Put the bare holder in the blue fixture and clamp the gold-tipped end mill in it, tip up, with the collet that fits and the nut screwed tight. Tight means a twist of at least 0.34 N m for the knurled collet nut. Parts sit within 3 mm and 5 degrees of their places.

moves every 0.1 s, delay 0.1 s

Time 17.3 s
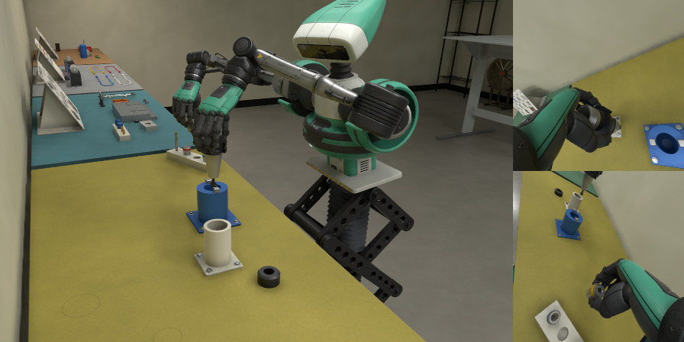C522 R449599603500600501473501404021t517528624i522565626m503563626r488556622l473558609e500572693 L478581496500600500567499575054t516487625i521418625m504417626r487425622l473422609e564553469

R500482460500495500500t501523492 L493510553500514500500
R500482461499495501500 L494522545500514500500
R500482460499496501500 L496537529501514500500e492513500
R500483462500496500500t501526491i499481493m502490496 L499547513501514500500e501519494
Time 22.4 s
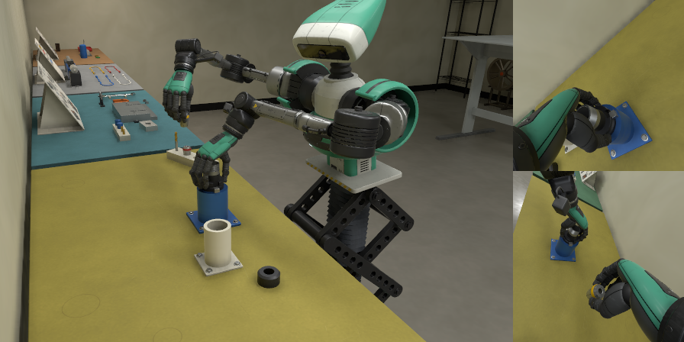C522 R448587576500600500483500401021t515528624i521564626m504564626r488556622l473558609e482565673 L475617521502600499590499544055t516487625i521418625m504417625r488425621l473423609e555566470

Lt500501500i500499500m500499500r500498500l500498500
L501501501t500501500i500498500m500498500r500498500l500497500
L501489500t500502500i500498500m500498500r500497500l500497500
L501474500501502500500t500506500i500494500m500494500r501491500l500492500
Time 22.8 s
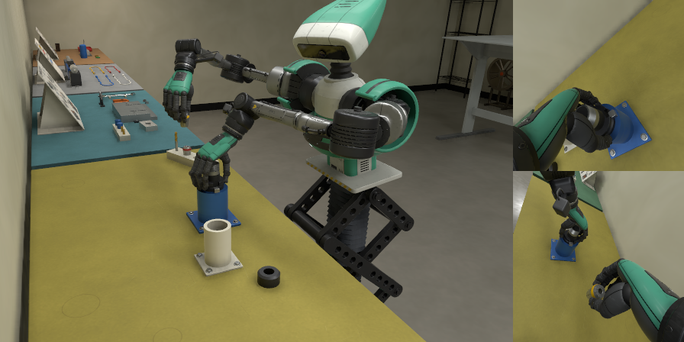C522 R448587576500600500483500401021t515528624i521564626m504564626r488556622l473558609e482565673 L475617522503600499590498544060t516490624i522415625m504414626r487422622l473420610e555566470

L501459500501505500500t500511500i500489500m500489500r500485500l500489499
L502451499500509500500t500513500i499488500m500487500r500483500l500487497e509483498
L505450493500512500500t500509500m500492500r500489500l500491497e515482496
R503499496 L509456484500513500500t500503500i500499500m500498500
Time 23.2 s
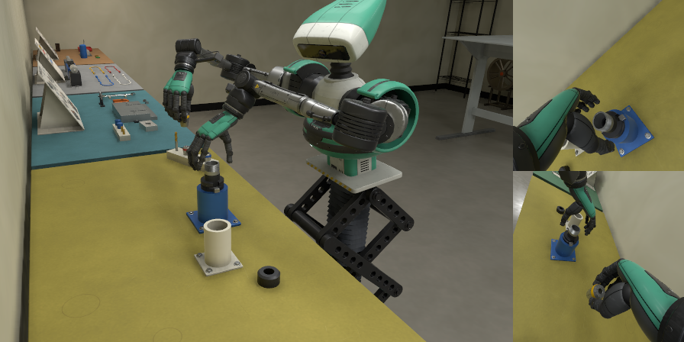C522 R448587576500600500483500401021t515528624i521564626m504564626r488556622l473558609e482565673 L475601521503600499593498536085t516502625i521402626m504402626r487405622l473406608e557561470

R512499478 L516470470501512500500i500502500m500502500
R521498458 L522485459501512500500m500503500
R526498448e484491467 L526495453501513501500i500501500l500499500
R526498447499500500500e486488465 L526497452500513501500
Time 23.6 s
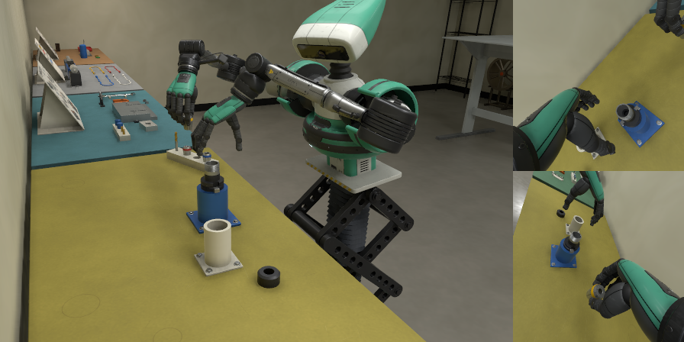C522 R453587566500600501483501401021t515527624i521564626m504564626r488556622l473558609e479565668 L482590508503600499598498519085t515503625i521403626m504403626r488403622l472403606e570560465

R525498449 L526496453500513500500
R525499450 L525497455500512500500
R525498450 L525497454500512500500
R525499449499500500500e494490456 L525498454500513500500
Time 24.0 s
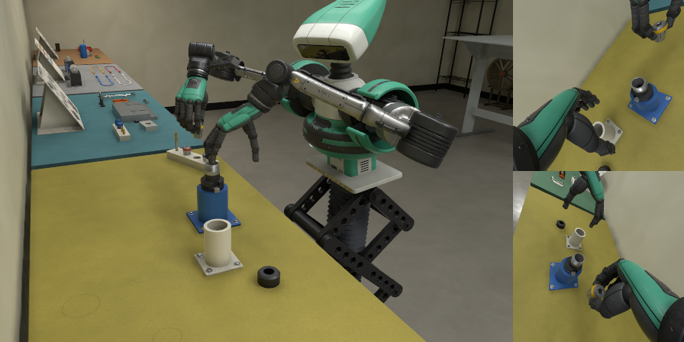C522 R462587547500600500483500401021t515527624i521564626m504564626r488556622l473558609e473560652 L491589492502600499600498503084t515503625i521404626m504403626r488403622l473404607e589566461

R526499449e497490454 L526497453501513500500
R524503452e500491458 L526497453500513500500
R518516465 L525497454500513500500
R510524479 L525496455500513500500
